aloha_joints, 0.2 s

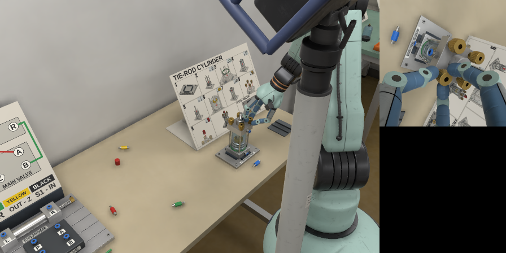R joints 36 18 125 48 43 -82, 387 -134 163, 29 38 -88, 94 6 34, 16, tips 0 -15 146, 16 6 147, -14 8 146. Torso joints 320. Base. Camera -307 653 916, 64 -47 -61, -60 -80 0
[0.625, 0.318, 2.186, 0.842, 0.757, -1.430, 0.11, 0.000, -0.015, 0.146, 0.016, 0.006, 0.147, -0.014, 0.008, 0.146, 0.320, 0.000, 0.000, 0.000]

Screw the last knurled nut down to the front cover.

[0.624, 0.323, 2.180, 0.841, 0.760, -0.942, 0.00, 0.000, -0.010, 0.145, 0.006, 0.006, 0.143, -0.009, 0.005, 0.143, 0.320, 0.000, 0.000, 0.000]
